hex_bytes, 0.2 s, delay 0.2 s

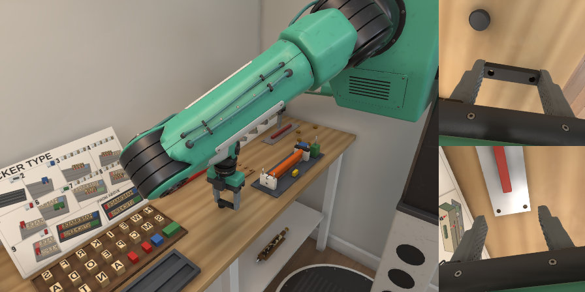R 221 602 1262, 0 100 0, 74 0 -67, 62. L -6 623 738, 0 100 0, 83 0 -56, 63. Base. Camera 694, -2 49 87, 100 5 0

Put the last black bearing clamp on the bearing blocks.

8008008008008008006F0A4C84C76C7FE7FD86185F800800800
